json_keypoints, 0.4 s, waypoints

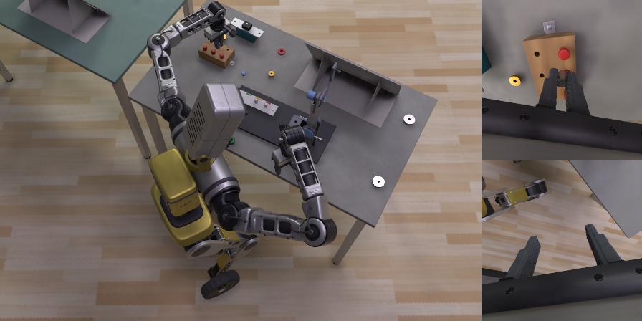R 289 -151 334, 0 0 -100, 100 0 0, 66. L 392 585 122, 0 1 -100, -98 -20 -1, 13. Base. Camera -174 -711 1826, 20 39 -90, 88 -47 -1
{"right": {"points": [289.0, -151.1, 453.9, 246.0, -150.7, 333.9, 331.9, -150.9, 333.9]}, "left": {"points": [391.6, 583.9, 242.1, 376.0, 581.8, 122.1, 408.0, 588.4, 122.2]}, "base": [0.0, 0.0, 0.000]}

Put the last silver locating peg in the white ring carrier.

{"right": {"points": [289.0, -151.3, 453.9, 246.1, -150.8, 333.9, 332.0, -151.0, 333.9]}, "left": {"points": [391.1, 433.7, 224.4, 381.6, 432.3, 104.4, 401.1, 436.7, 104.5]}, "base": [-0.1, 0.0, 0.000]}
